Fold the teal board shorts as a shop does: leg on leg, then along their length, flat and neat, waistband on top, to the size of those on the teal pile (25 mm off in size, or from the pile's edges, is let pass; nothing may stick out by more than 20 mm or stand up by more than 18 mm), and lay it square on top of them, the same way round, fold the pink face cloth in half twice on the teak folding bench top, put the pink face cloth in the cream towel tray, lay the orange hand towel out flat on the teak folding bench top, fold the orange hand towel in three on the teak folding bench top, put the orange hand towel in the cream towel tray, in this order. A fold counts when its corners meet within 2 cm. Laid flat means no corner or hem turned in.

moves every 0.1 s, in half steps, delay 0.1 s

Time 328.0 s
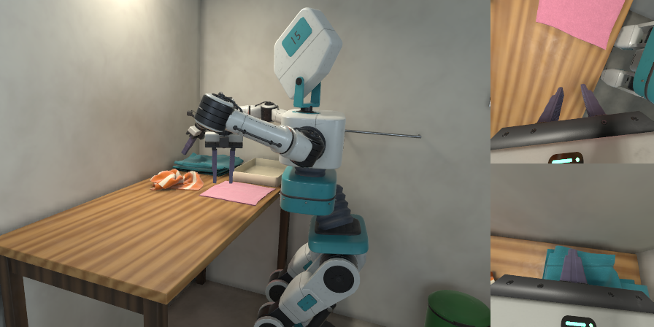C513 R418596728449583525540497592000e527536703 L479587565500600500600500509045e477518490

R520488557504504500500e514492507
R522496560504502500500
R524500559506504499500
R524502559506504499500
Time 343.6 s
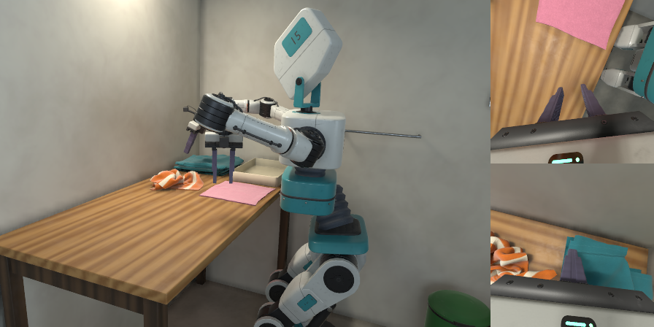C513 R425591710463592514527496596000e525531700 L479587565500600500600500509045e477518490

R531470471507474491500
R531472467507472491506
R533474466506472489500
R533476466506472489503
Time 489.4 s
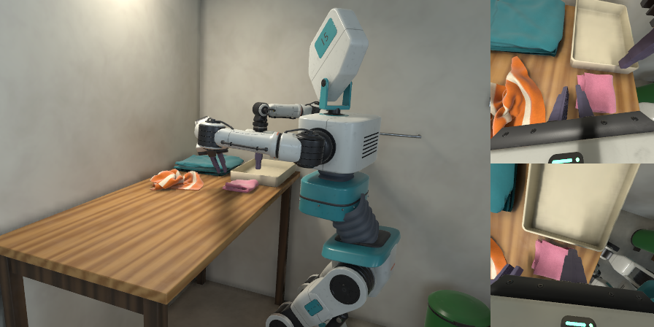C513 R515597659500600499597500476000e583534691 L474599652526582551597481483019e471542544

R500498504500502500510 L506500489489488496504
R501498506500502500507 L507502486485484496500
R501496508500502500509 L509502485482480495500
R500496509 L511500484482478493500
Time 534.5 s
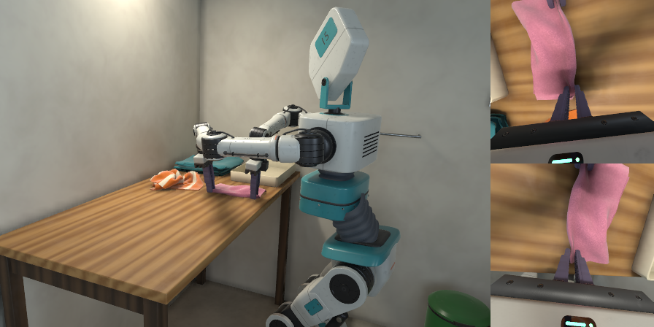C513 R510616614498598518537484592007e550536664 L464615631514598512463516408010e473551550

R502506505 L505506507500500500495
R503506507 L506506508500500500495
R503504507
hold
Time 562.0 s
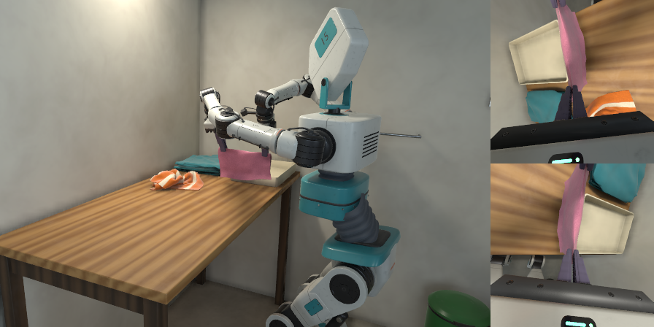C513 R521576641508590542533458584004e567502666 L475576659524590536466542416005e483535567

hold
hold
hold
hold
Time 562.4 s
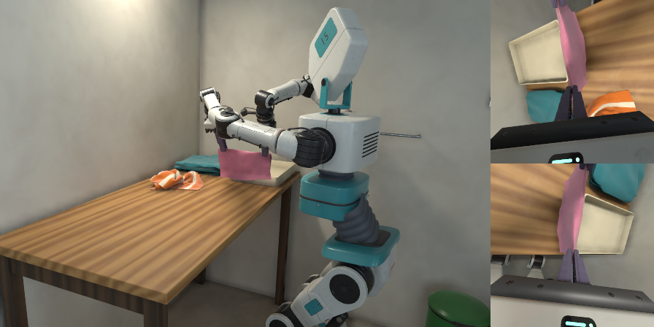C513 R521576641508590542533458584004e567502666 L475576659524590536466542416005e483535567

hold
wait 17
R502500504 L502500504
R503502507502500499500 L504502509502500499500
R507506512504500498500 L505506515504500498500
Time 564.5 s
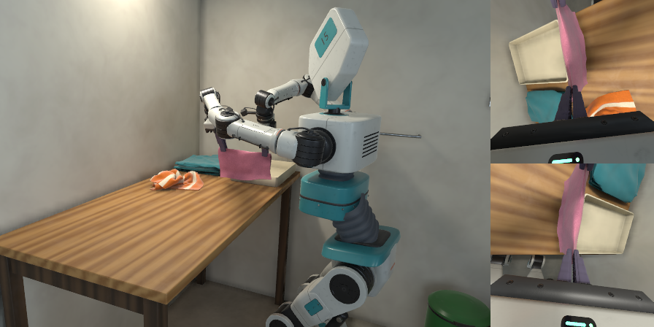C513 R521576641508590542533458584004e567502666 L475576659524590536466542416005e483535567

R509508516505502498500 L506508519505500498500
R509510520507502497500 L509512520508500499500
R508514518509500496500 L506516519510498498500
R507518510507500497500 L503518512509498496500
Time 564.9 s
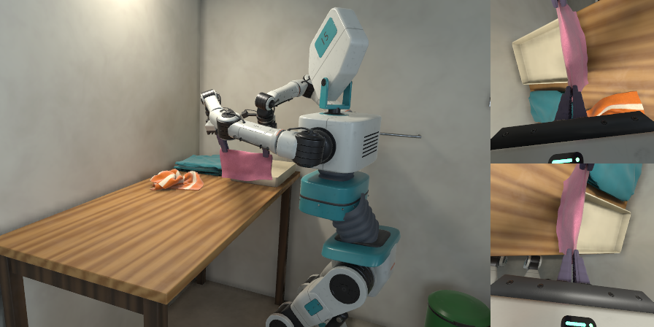C513 R522578645510589546533454582004e567503667 L477578663525589539466546418005e484537568

R504522505505500498500 L502520505507500497500
R499524498504500498500 L497524499
R496524491 L494526492
R496522486 L494522487
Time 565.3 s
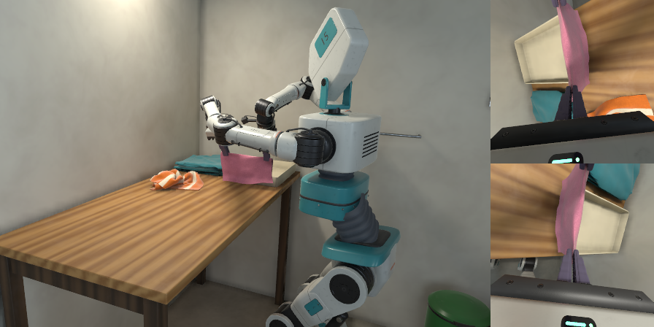C513 R523583646511586549532450580004e565504666 L478583665527586543468550420005e482542566

R495518485 L494516485
R494512481 L492512482
R492510477 L490512478
R491510475 L490510476
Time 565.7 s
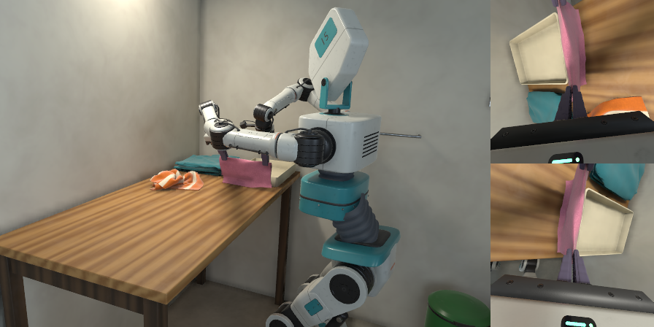C513 R522587643511586549533450580004e561506663 L476587661527586543468550420005e479545561

R491510474 L488508473
R490510472 L488508473
R490508472 L488510473
R491510474 L489510474
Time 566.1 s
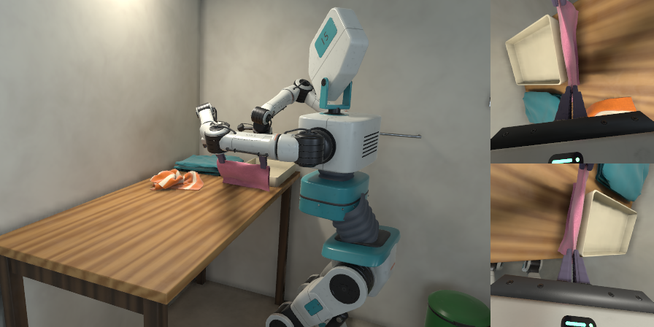C513 R520589638511586549533450580004e557508659 L474589656526586543468550420005e475547555

R491510474 L489510474
R491512475 L490510476
R491512475 L490512476
R490514478 L490512476
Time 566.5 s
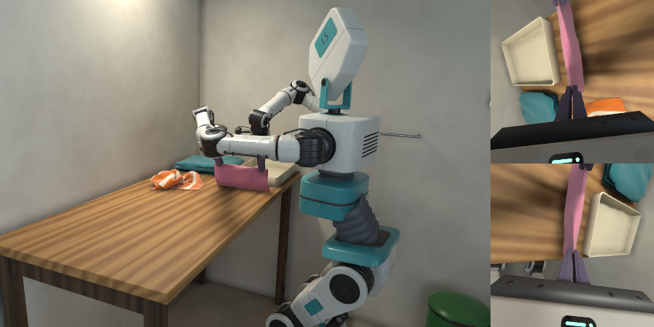C513 R517591631511586549532450580004e553509654 L472592650527586543468550420005e473549550

R490514478 L490514478498500501500
R492516477498500501500 L489516479
R492516477 L490516478
R492516477 L490516478
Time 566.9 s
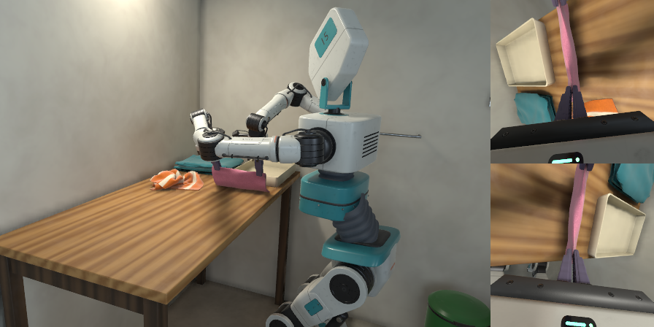C513 R515595626511586549533450580004e549512650 L470595645526587542468549419005e471551545

R493516479 L491516480
R492518482 L491516480
R492518482498500501500 L491518480498500501500
R494518481 L492518482
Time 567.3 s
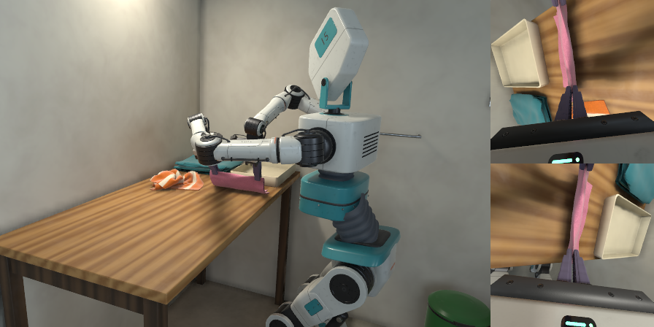C513 R513598622511587549533451581004e546514646 L468598640526587542468549419005e470553540

R494520481 L493518484
R492520482 L490520482
R493520484498500501500 L490522482
R495522483 L494522485498500501500
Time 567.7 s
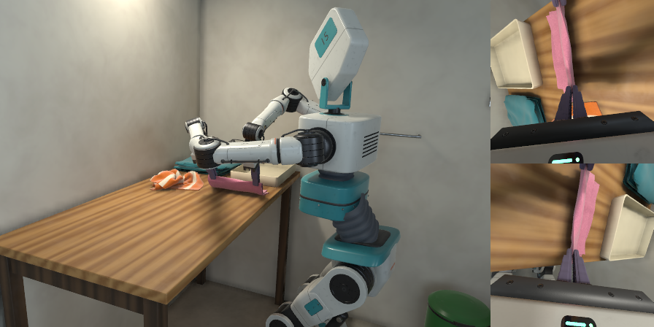C513 R511603617510587548533451581004e544517643 L466603636526587541468548419005e469555536

R495522485 L494522485
R495524485 L493522484
R495524483498500501500 L493522484
R493522484 L494522485
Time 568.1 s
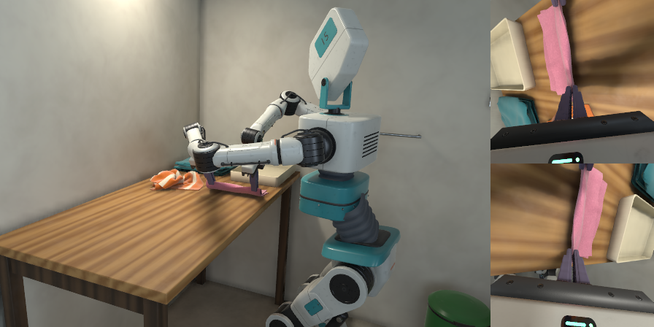C513 R510608614510587547533452581004e542521640 L465608632526588540467547418005e469558533

R495520485 L494520485
R497516488 L495518489
R496514491e494516496 L494514492
R497510493e494522501 L495510493
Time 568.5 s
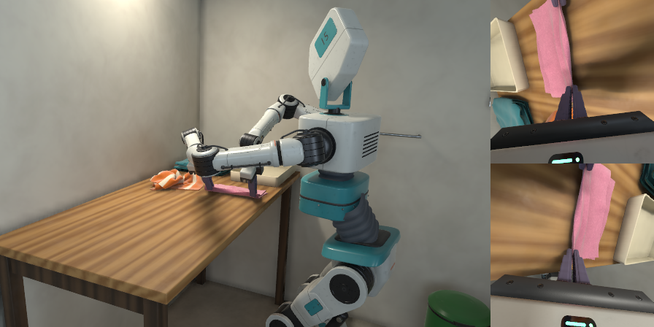C513 R509612611510588547533453582004e540524637 L463612629526588541467547418005e469560530

R500506496e497516503
Re498508501 L499504498
hold
R500500500
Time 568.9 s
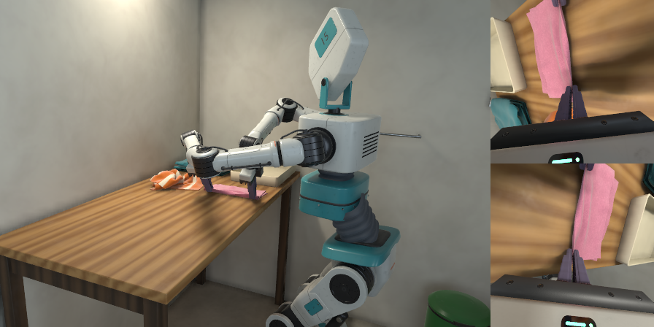C513 R508614610509588547533453582004e539527637 L463614628526588541467548418005e469561529

hold
R500500500500500500511 L498500501498500501511
R502498504 L500498504
R504494509500500500522 L504494509500500500522
R505494511 L505494511
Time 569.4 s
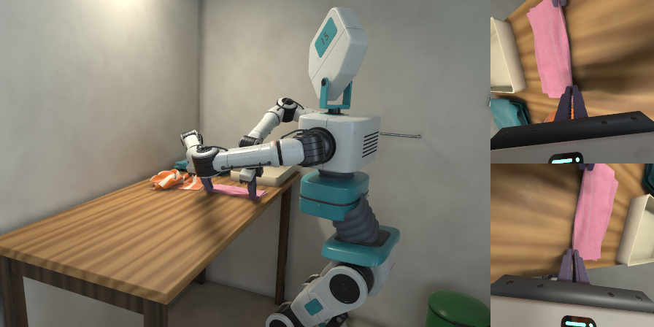C513 R508614610509588547533453582009e539527638 L463614628526588540467547418014e469560530

R504494509 L504494509
L502496505
R500498500
R495498489495500502500 L496496491496500502500
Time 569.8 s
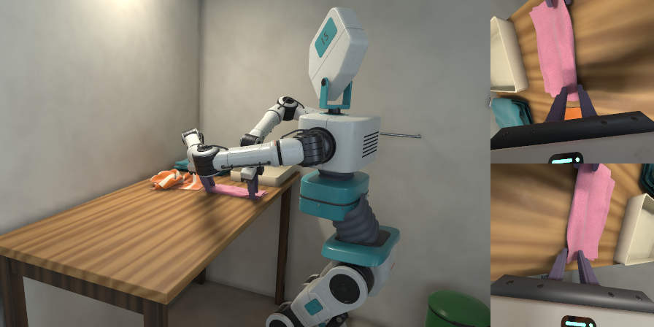C513 R509613612509588547533453582026e540526639 L463613630526588540467547418027e469560532

R490494478489500505500 L493492479495500502500
R490486476485502506500 L491486474493500503500
R492480477484502507500 L490482476493500503500
R494472481482504508500 L492472482490498502500
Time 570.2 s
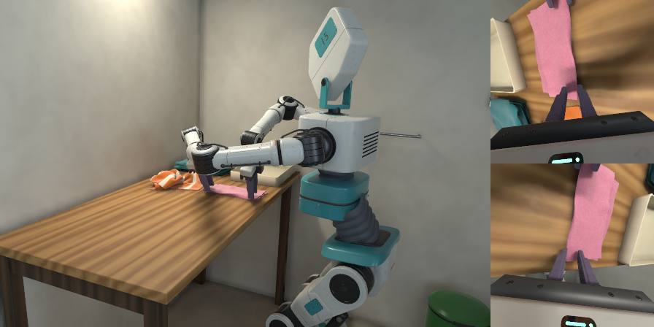C513 R508612609507591542534459584026e541525641 L463611627525589538467544417027e469558530

R495468489480506509500 L496466486489494500500
R502478504486510508500 L499476494493488499500
R505492517492516508500 L500492500494484496500
R506500524494520507500 L500498504495482493500
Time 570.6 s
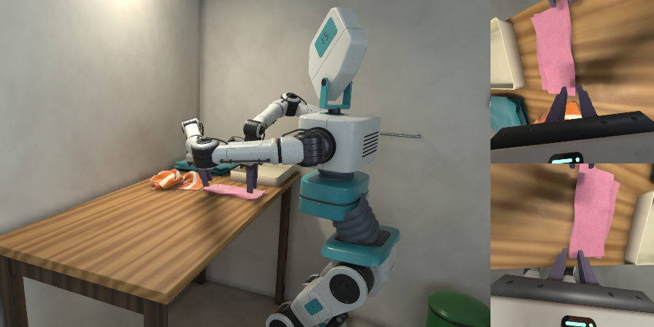C513 R507605605502596528540473588026e544522649 L461605624522592532469538413027e468554531

R507500525492522506500 L503496507495480493500
R509498526492524506500 L503494507493478494500
R507498525492526508503 L504494509493476494503
R506500528491526508500 L505496511495474493500
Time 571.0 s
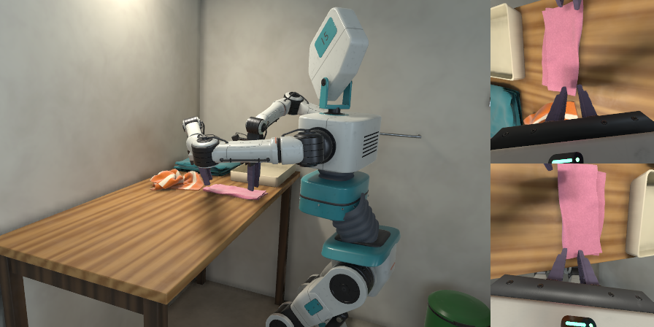C513 R509605611501598522557481580026e549521657 L461604625521593531486535407027e468553532

R506500530490528507500 L506498513494472492500
R506500530490532507500 L506498515492472492500
R506500528490532507500 L509498516492470492500
R503500523491524504500 L510498518492468492500
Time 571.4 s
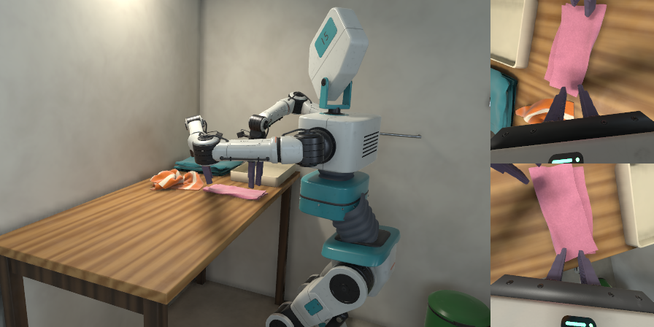C513 R510605617499599516572490569029e555521666 L462603627520593531506531405030e469552535

R501500517493518503500 L508498518492468492500
R502498514493518503500 L509498520494468492500
R503498516493518503500 L512500523494468492503
R502500514495516502500 L512502523492466492500
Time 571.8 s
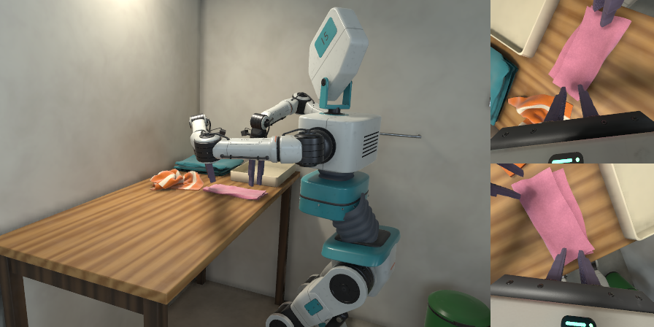C513 R510605622498600509584497555029e560522672 L464603631518594530530524408030e469551539

R500500515495516502500 L513504525492466492500
R500500515495518502500 L512506523494468492500
R502500514494518501500 L513506525494468492500
R502500514492518501500 L511506526494468492500
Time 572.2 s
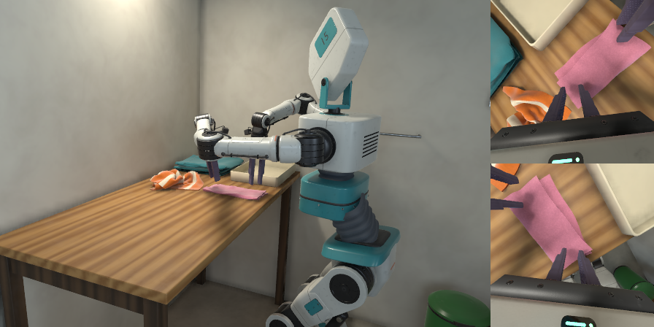C513 R511605625496600504591502541029e564523676 L468604637516594530557515419033e471550544

R500498515492518501503 L514504527495468493500
R500498515494516501500 L514506527495470493500
R500500515495516502500 L511508526495472493503
R500500515494518501500 L511508526496474495500
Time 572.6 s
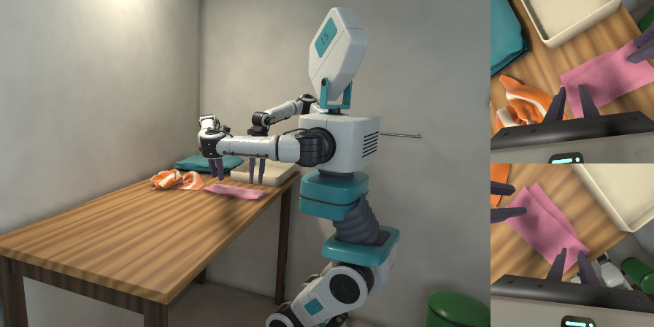C513 R511604629496600499596504528029e568524680 L471605643515595529576508435033e473550550

R500500515494518501500 L512506523496474495500
R499500513494516501500 L511506521498476495500
R500500515492518501500 L509506520498478495500
R500500520489524500500 L508506518496480495500
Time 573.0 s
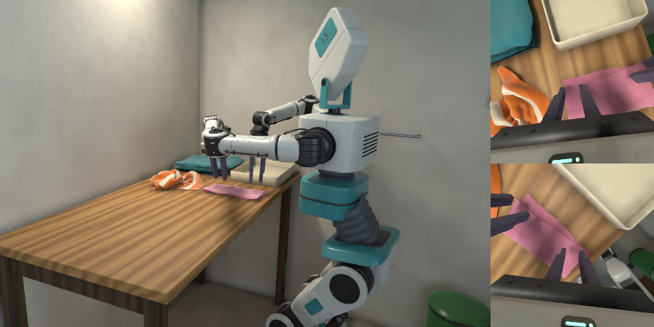C513 R511604632495600495599506515032e572525683 L473607648513595529588502452036e475550555

R500500526488528498503 L509504516497484497500
R499498527488530498500 L506502508
R498498525487530499500
R498500525488528498500
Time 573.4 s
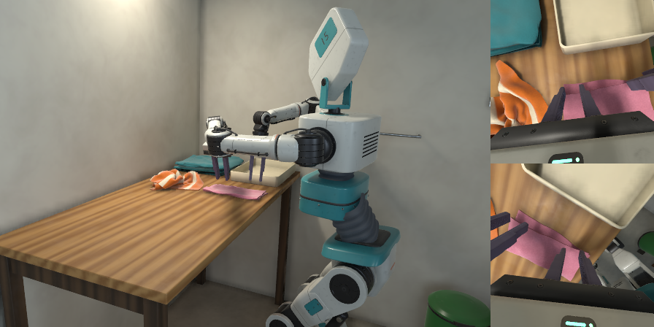C513 R511604637493599487600506494035e578528687 L475608651512595528593499462036e477550558

R499500522490526498500
R498500520490524498500
R497500519490520498500
R498500516490518498500
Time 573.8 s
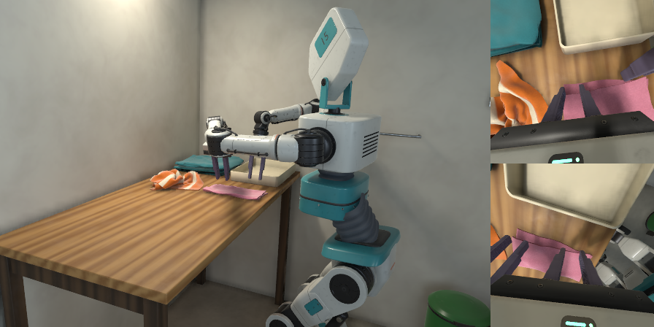C513 R510604642491598480596504473035e583530690 L475608651512595528592499462036e477550558

R499500513492516497500
hold
hold
R500500500500500500500
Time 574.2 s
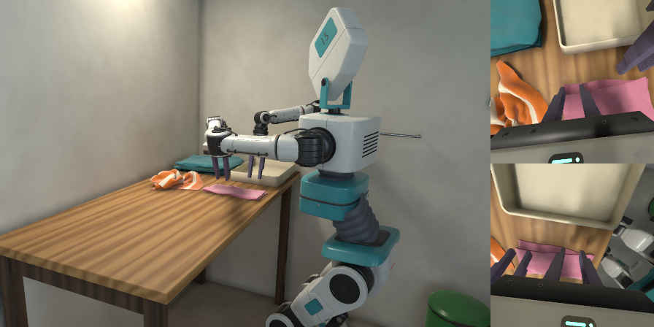C513 R510604645490597476593500462035e585531691 L475608651512595528592499462036e477550558

hold
hold
R497500499 L501500502502498499500
R493502499502500499500 L501502502504498498500
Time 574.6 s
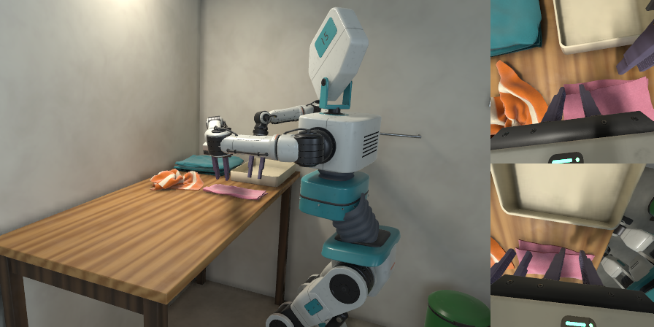C513 R510604645490597476593500462035e585531691 L475608651512595528593499462036e477550558

R487506499504500498500 L501502502505500498500
R482510499505500498500 L503504503509500496500
R480514498507500497500 L506506504512500497500
R479516496507500497500 L506508504514500496500
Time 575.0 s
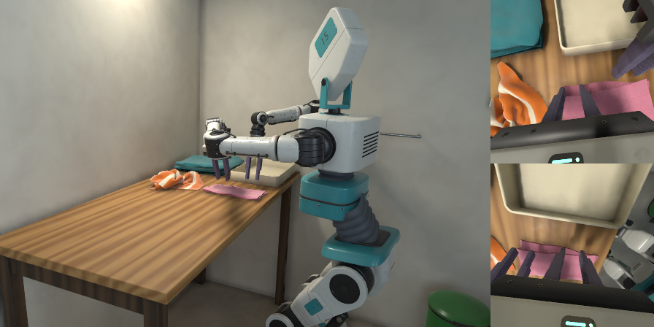C513 R508605645491597478593500462035e582531690 L475608652514594533593499463036e476552556

R481518495508500499500 L505510507515500494500
R485522496510500498500 L504514505513500494500
R491524495507500497500 L501514502509498496500
R495524493505500498500 L501514502
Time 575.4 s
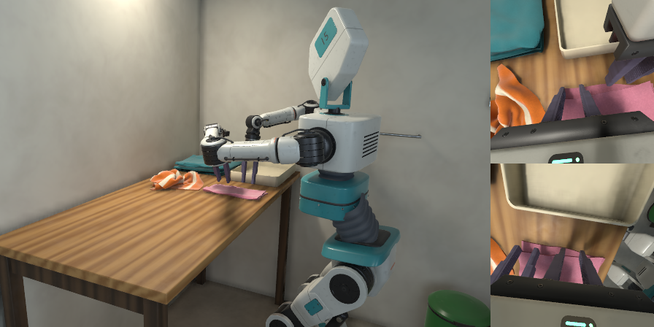C513 R503610644494599485593500463035e575531686 L476611653517589543593500463036e474556550

R498520495504500500500 L500514500
R498518496504500500500 L500514500
R498514496 L500512500
R499508498 L500508500
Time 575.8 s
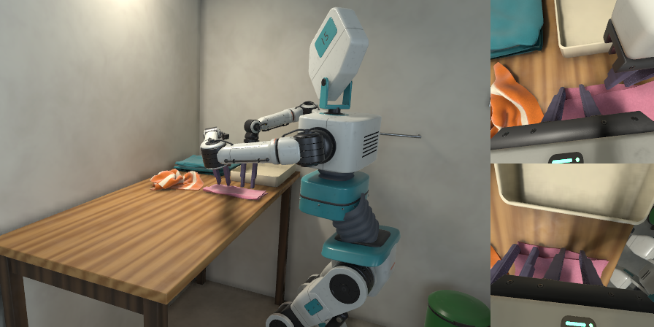C513 R503615643495599488593500463035e572532685 L476614653517588544593500463036e474558549

R500504500
L500500500501500502497
hold
hold
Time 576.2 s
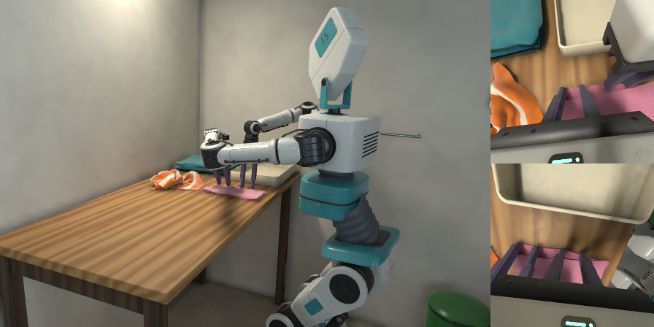C513 R502616643495599488593500463035e571533684 L477614653517588544593500463036e474559549

R500500500500500500497 L500502500500500500508
hold
hold
L500500500
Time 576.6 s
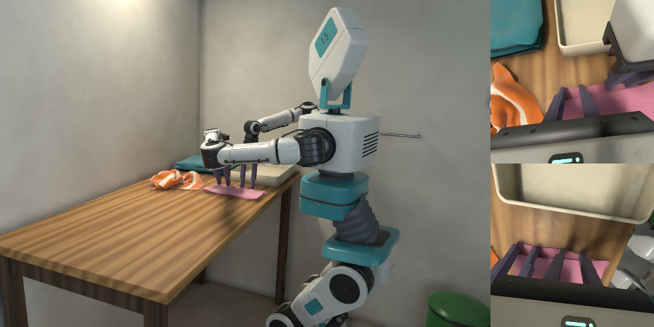C513 R503616643495599488593500463035e571533684 L476615653517588544593500463033e474559549

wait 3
L500502500
R500502500 L501504502
L501506502
R500504500 L501506502
